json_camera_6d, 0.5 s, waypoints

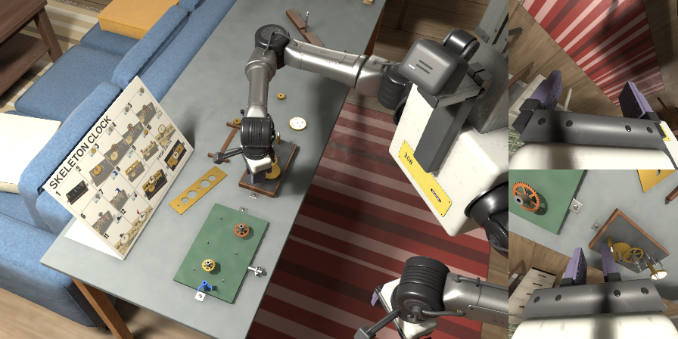R 4 12 1279, 0 61 80, -38 -74 56, 26. L 266 290 861, 0 61 80, -36 -74 57, 94. Base. Camera 1946, 0 -60 -80
{"right": {"position": [0.004, 0.012, 1.279], "rotation": [-0.927, 0.298, -0.228, -0.375, -0.737, 0.562], "gripper": 0.026}, "left": {"position": [0.266, 0.290, 0.861], "rotation": [-0.935, 0.282, -0.217, -0.356, -0.744, 0.566], "gripper": 0.094}, "base": [0.000, 0.000, 0.000]}

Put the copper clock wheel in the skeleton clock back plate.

{"right": {"position": [-0.037, 0.139, 1.235], "rotation": [-0.893, 0.355, -0.277, -0.451, -0.711, 0.539], "gripper": 0.026}, "left": {"position": [0.266, 0.290, 0.861], "rotation": [-0.935, 0.281, -0.218, -0.356, -0.745, 0.564], "gripper": 0.094}, "base": [0.000, 0.000, 0.000]}
